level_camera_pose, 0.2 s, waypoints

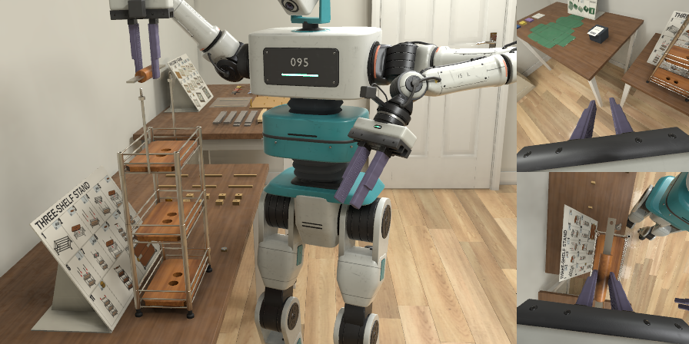R -254 177 1292, -1 100 0, 99 1 -10, 26. L 163 408 1066, -52 77 -38, -60 0 80, 32. Base. Camera 729, -1 31 95, 100 4 0
R436544573499600500599501490026 L541602517448577462440500580032 B500500500

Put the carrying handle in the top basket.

R441545573500600500599500489000 L541602517447576462441500581032
